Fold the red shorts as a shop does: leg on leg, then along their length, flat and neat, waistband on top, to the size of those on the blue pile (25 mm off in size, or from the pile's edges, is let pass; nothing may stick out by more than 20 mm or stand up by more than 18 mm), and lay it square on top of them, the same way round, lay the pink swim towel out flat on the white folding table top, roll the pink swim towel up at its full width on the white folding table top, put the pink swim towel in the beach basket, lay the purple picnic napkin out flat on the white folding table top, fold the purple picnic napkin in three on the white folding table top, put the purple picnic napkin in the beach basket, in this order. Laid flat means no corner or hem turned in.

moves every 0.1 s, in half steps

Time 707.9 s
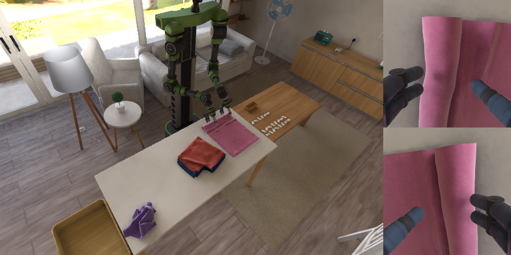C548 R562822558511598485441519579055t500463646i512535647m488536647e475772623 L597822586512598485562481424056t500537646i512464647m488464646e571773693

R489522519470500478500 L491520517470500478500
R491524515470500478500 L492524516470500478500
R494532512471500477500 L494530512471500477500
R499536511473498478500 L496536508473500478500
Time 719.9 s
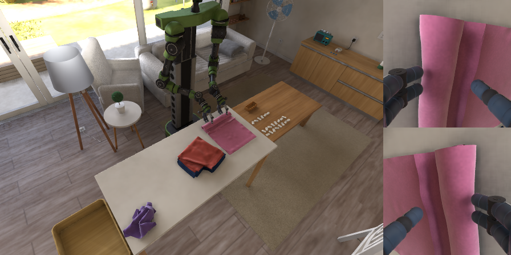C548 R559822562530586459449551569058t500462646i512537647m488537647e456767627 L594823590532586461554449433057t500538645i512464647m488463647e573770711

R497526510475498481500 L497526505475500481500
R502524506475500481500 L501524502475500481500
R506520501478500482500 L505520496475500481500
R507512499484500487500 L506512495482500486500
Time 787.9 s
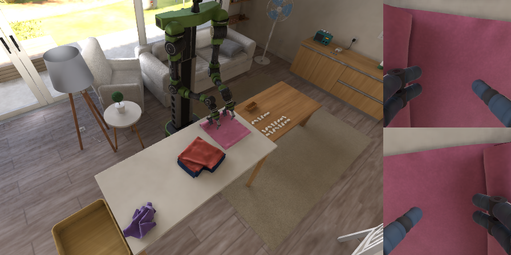C548 R569822549508599491440512579060t500461646i512538646m488538647e485773617 L604822578508599490563488423060t500539646i512462647m488462646e573773683

hold
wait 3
R501490504496500498500 L501492504496500498500
R498478507493500495500 L498480507495500497500
R494470512491500495500 L496470511492500493500
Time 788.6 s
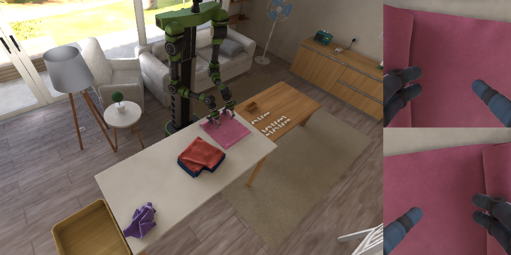C548 R569820550509599489440515579060t500461646i512538646m488538647e484773618 L603820578509599488563485423060t500539646i512462647m488462646e572773684

R491468515491500495500 L493466513492500493500
R483478526491500495500 L483476526491500492500
R473488539489500493500 L471490541489500493500
R462498553489500493500 L462500553489500493500
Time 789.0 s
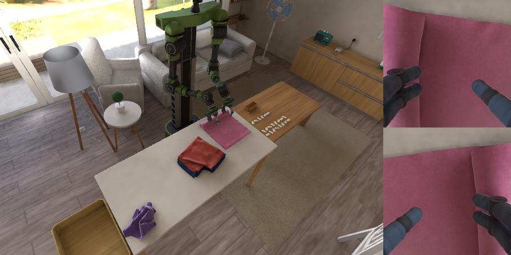C548 R565816554513598483441521578060t500461646i512538646m488538647e478773621 L600816583513598483562479424060t500539646i512462647m488462646e571773690

R456502558488500491500 L459502558488500491500
R457504559490500490500 L459502558488500491500
R458508556490500490500 L461506554490500490500
R466518547488500491500 L466518544488502491500
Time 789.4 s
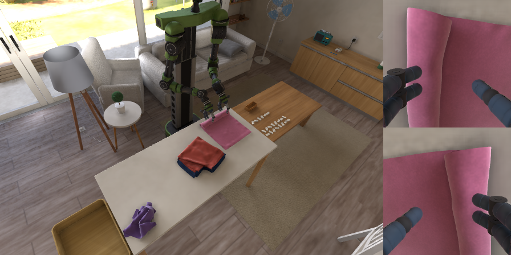C548 R558816563518596477443529576060t500461646i512538646m488538647e465770627 L593816592518596477561471426060t500539646i512462647m488462646e571771704

R476532537485500491500 L473530534487502490500
R482542529484500490500 L481540528484502487500
R485548527483500488500 L486546521483500485500
R489548521480500485500 L491550517480500485500
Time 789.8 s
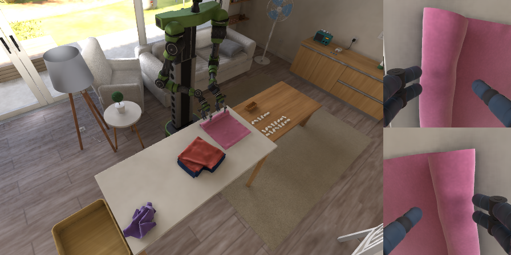C548 R555822567524592468445540574060t500461646i512538646m488538647e455767628 L589821596525592469558460429060t500539646i512462647m488462646e573769712

R492550516479500483500 L494550512479500483500
R501542507480500485500 L500540503480500485500
R507532499486498488500 L506530495483500488500
R509518495489498493500
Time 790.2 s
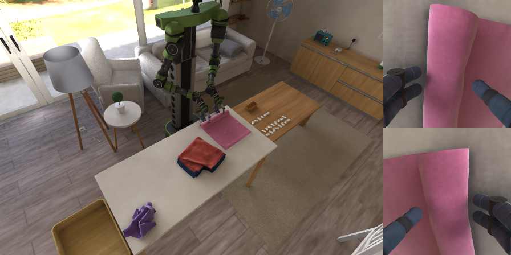C548 R554827568531586459449551569060t500461646i512538646m488538647e451766626 L588827596532586460554448434060t500539646i512462647m488462646e576768715

R508510497
hold
L504504499
hold
hold
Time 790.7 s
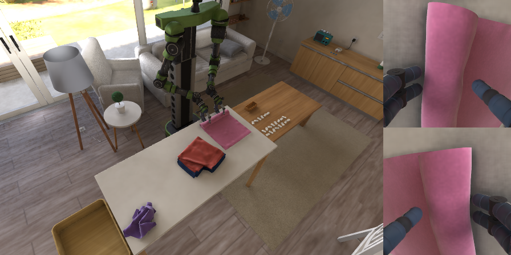C548 R555828568532585458449553567060t500461646i512538646m488538647e451766626 L589828596533585459554447434060t500539646i512462647m488462646e576768715

hold
hold
L506504498
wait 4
Rt500505500i500495500m500495500 Lt500495500i500505500m500505500
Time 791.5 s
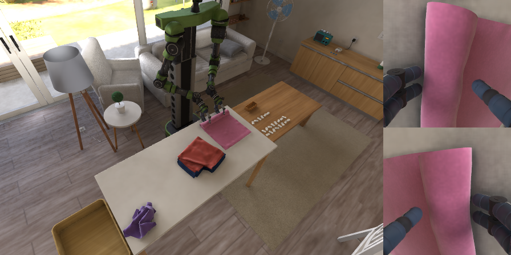C548 R555828568532585458449553568060t500461646i512538646m488538647e451766626 L589828596533585459554447434060t500539646i512462647m488462646e576768714

hold
Rt500505500i500495500m500495500 Lt500495500i500505500m500505500
Rt500505500i500495500m500495500 Lt500495500i500505500m500505500
Rt500505500i500495500m500495500 Lt500495500i500505500m500505500
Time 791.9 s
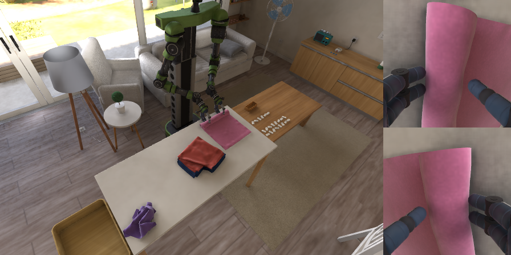C548 R555828568532585458449553568050t500466646i512533646m488533647e451766626 L589828596533585459554447434050t500534646i512466647m488467647e576768714

Rt500505500i500495500m500495500 Lt500495500i500505500m500505500
Rt500505500i500495500m500495500 Lt500495500i500505500m500505500
Rt500505500i500495500m500495500 Lt500495500i500505500m500505500
Rt500505500i500495500m500495500 Lt500495500i500505500m500505500
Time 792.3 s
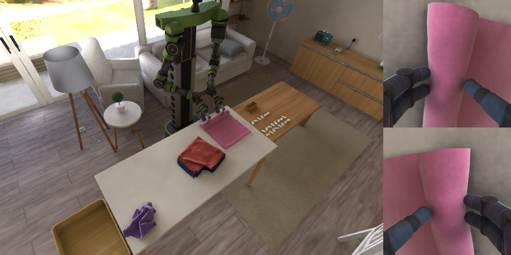C548 R555828568532585458449553568038t500472646i512527647m488527647e451766626 L589828596533585459554447434038t500528646i512473647m488473647e576768714

Rt500505500i500495500m500495500 Lt500495500i500505500m500505500
Rt500505500i500495500m500495500 Lt500495500i500505500m500505500
R503504500t500505500i500495500m500495500 L506504498t500495500i500505500m500505500
R504506499t500506500i500495500m500495500 L506506498t500494500i500505500m500505500
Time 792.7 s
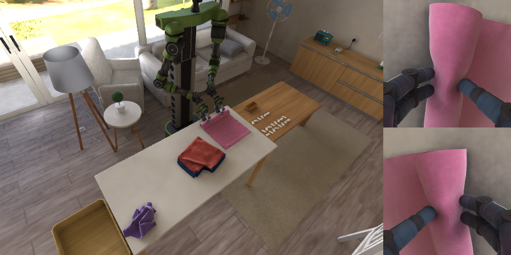C548 R555828568532585458449553568029t500477646i512523647m488523647e451766626 L589828596533585459554447434028t500523646i512477647m488478647e576768715

R506508498t500506500i500495500m500494500 L508508497t500494500i500506500m500505500
R508510497t500506500i500495500m500494500 L508510497t500494500i500506500m500505500
R508512497t500507499i500494499m500494499 L509510495t500494500i500506500m500505500
R508512497t500502499i500494499m500493499 L509512495t500493499i500507499m500505500
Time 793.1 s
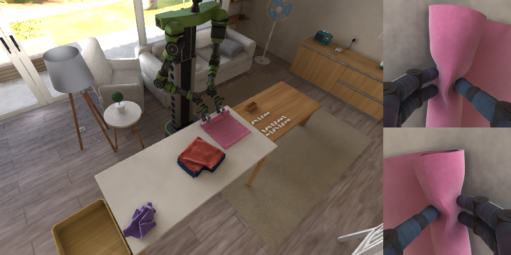C548 R555828567532585458449553567022t500480647i512520647m488520648e452766626 L589828595533585459554447434019t500518646i512481647m488482647e576769714

R508512497i500493499m500493499 L508512494t500492499i500507499m500506500
R506510495m500493499 Lt500497499i500507499m500506500
Ri500494500m500493499 Li500507499m500507499
Rt500504499i500494500m500492499 Li500508499m500508499
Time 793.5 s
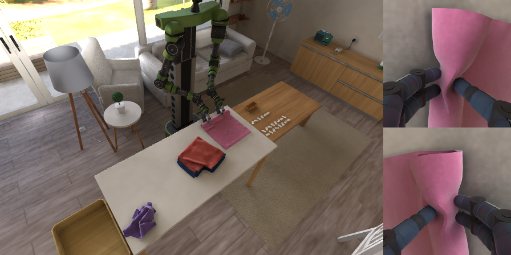C548 R556830567532585458449553567022t500477647i512516647m488517648e453766626 L590829595533585459554447434014t500517647i512485648m488486648e575769713

Rt500504499i500493499 Li500508499m500508499
Rt500504499i500492499m500495499 Li500508499m500508499
Ri500491499m500497499 Li500508499m500508499
Rt500504499i500494499 Li500509498m500509498
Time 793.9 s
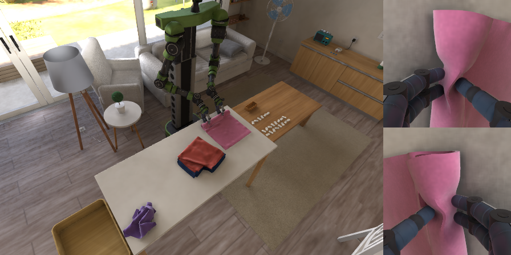C548 R556830566532585458449553567021t500476647i512513648m488515648e453766626 L590829595533585459554447434012t500519647i512489648m488490648e575769713

Rt500508497i500494497m500493497 L506504498i500504498m500504498
Rt500511497i500493496m500491497 Lt500491497i500506497m500506497
Lt500488496i500508497m500508497
Li500508497m500508497
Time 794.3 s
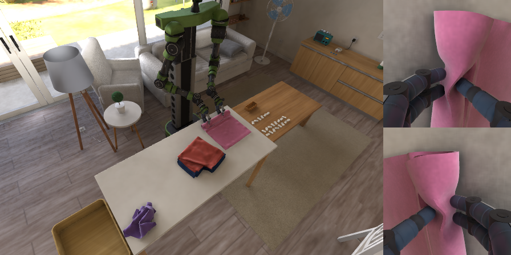C548 R556830566532585458449553567018t500478646i512512647m488513647e453766626 L590829595533585459554447434011t500519647i512490648m488491648e575769713

R503504500504500502500 L504504499501500502500
R506502498514502512500 L508502497513500510500
R508498494526502520500 L509500495526500520500
R511496491537500527500 L511496491535500528500
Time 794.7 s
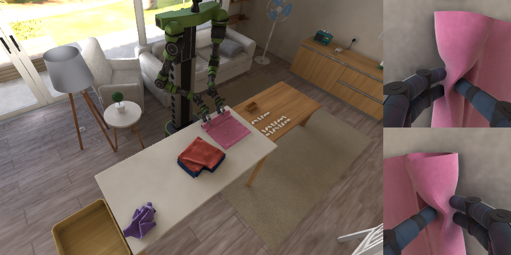C548 R556829566528588462447547571016t500479646i512511647m488513648e455767627 L590829595530588463556453432010t500518647i512491648m488492648e574769712

R512496493542500531500 L511496491540500532500
R511496494543498532500 L511496491542500533500
R512496496543498532500 L511496491543502535500
R511496494543498532500 L510496490543502535500t500491497
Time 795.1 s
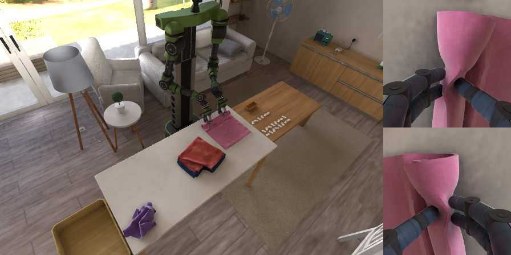C548 R556828565512598484442520579012t500482645i512510646m488511647e465770627 L591828594513598484562479425009t500517646i512490648m488491648e571771703

R511496494544498534500 L510496490543502535500
R511496494544498534500 L510498490543502535500
R511498494544498534500 L511498491543502535500
R512498493543498532500 L511498491543500535500
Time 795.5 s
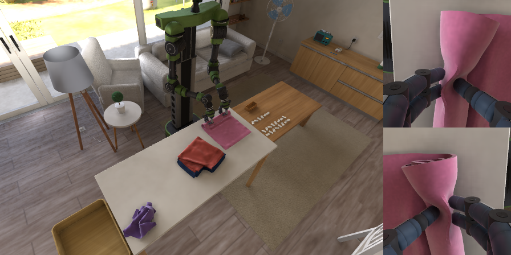C548 R557828564495600508440490580011t500482645i512510646m488511647e479773621 L592828593494600507563509423009t500516645i512489648m488490649e571773689

R511498491543500532500 L509500493543500535500
R511498491543500532500 L509500493543500535500
R511500491543500535500 L511500491542500533500
R508500491543500535500 L511500491542500533500
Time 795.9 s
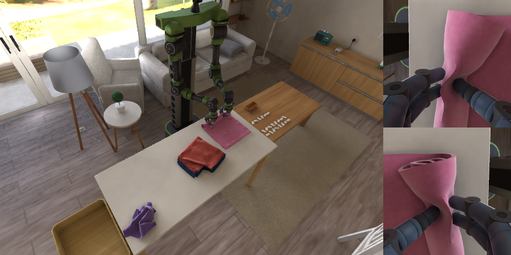C548 R558827564477592531445462574010t500483645i512510647m488511647e494772611 L592827592476592530558539428008t500515645i512489648m488490649e576772673

R508500491543500532500 L511502491542500533500
R508500491543500532500 L509502493543500535500
R509502493543500532500 L509504493542500533500
R509504493543500532500 L509504493542500533500
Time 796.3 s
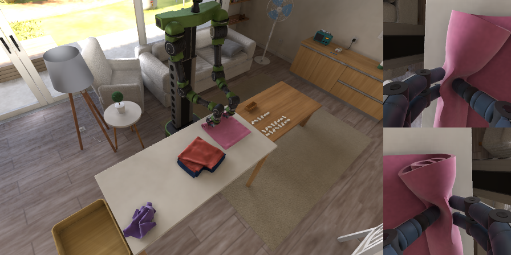C548 R558826563464579549452439563010t500483645i512510647m488511647e507769600 L593826591462579548550561439007t500514645i512489648m488490649e582768657

R509504493542500533500 L509506493540500535500
R509504493542500533500 L508504494540500535500
R508504494539500530500 L508504494539500533500
R506502495529500520500 L506502498529500523500
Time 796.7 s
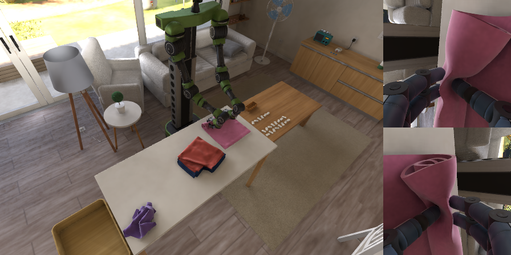C548 R559826562450554567467416543010t500484645i512510647m488511647e520762588 L594826590447555565534584457007t500514645i512489648m488490649e590759641

hold
R503502500507500505500
Rm500495498
hold
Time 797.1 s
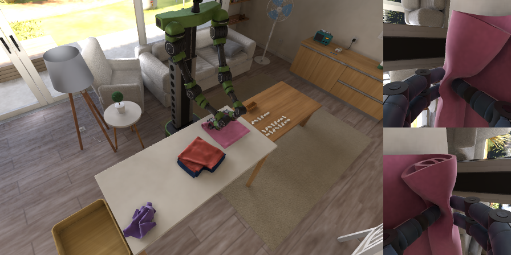C548 R559826562447547571472412537010t500484645i512510647m488511647e524758584 L594826590444547569530588463007t500514645i512490648m488490649e592756635

hold
hold
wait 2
R502502499 L500504503
hold
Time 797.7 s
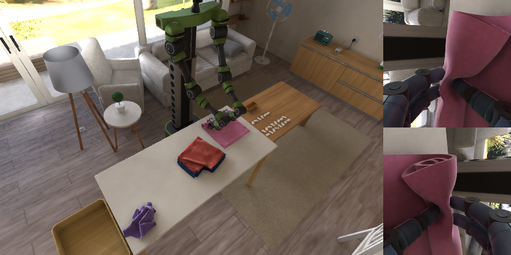C548 R559826562447547571472412537010t500484645i512510647m488511647e524758584 L594826590445547568530588463007t500514645i512490648m488490649e592756636

hold
hold
L508508494488500491500
L511512489475500479500t500499499i500503497m500503497
L511506489465500472500t500507500i500492498m500492498
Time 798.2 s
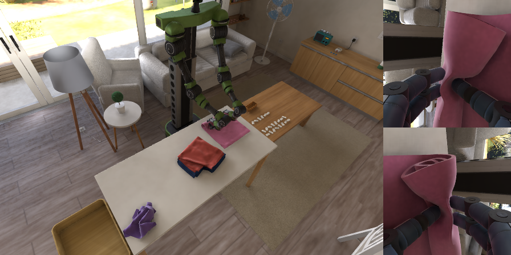C548 R559826562447547571472412537010t500484645i512510647m488511647e524758584 L594827590447553566533585459007t500514645i512489648m488490649e591758638

R501502502 L506494495460500468500t500512500i500485498m500485498
L503482500460500468500t500512501i500485499m500485499
L501478502461500470500t500509501m500487499
L501482502473500478500t500504501i500495500m500495500
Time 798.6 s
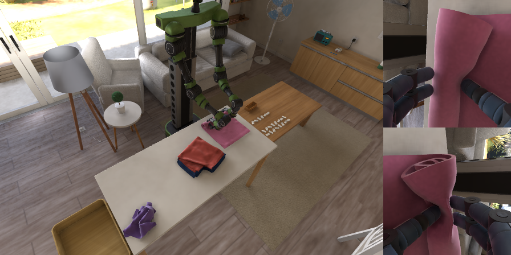C548 R559826562447547571472412537010t500484645i512510647m488511647e524759584 L595825588458575551547566442034t500526645i512475647m488475647e584766653

L501490502484500487500t500501500i500499500
Lm500501500
hold
hold
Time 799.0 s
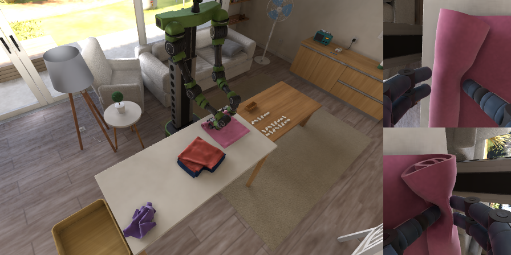C548 R559826562447547571472412537010t500484645i512510647m488511647e524759584 L595824588463581546551559437037t500527646i512474647m488474647e582768657

hold
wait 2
L501500502488500491500t500506500i500494500m500494500
L499494506474500480500t500512500i500488500m500488500
L496490508465500472500i500489500m500489500
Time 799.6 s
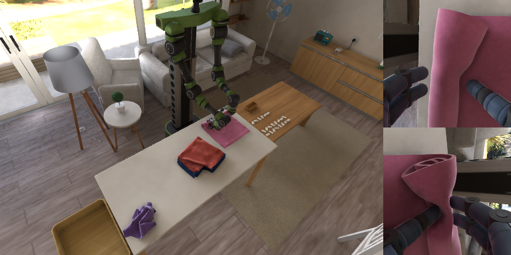C548 R559826562447547571472412537010t500484645i512510647m488511647e524759584 L595823589468586540554551433050t500534646i512467647m488467647e580769660

L495488509460500468500
L490494513460500468500
L488500517460500468500
L486504521458500467500
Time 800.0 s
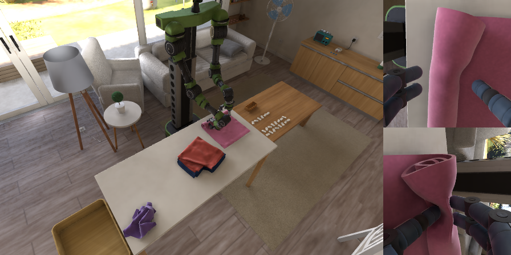C548 R559826562447547571472412537010t500484645i512510647m488511647e524759584 L594822590485597519561524425059t500539645i512462647m488462647e574772676

L486504521458500467500
L487506523458500467500
L486506521460500468500
L491510517462500471500
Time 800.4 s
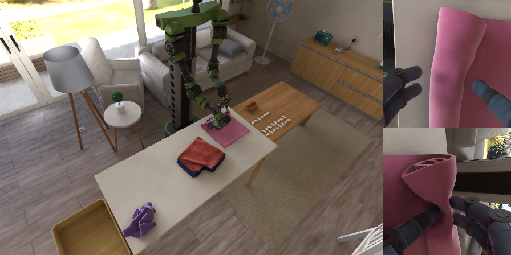C548 R559826562447547571472412537010t500484645i512510647m488511647e524759584 L592823593501600499563498423060t500539645i512462647m488462647e571773694

L493512513467500475500
L496514508470502478500
L496516508473502478500
L498516507473500478500
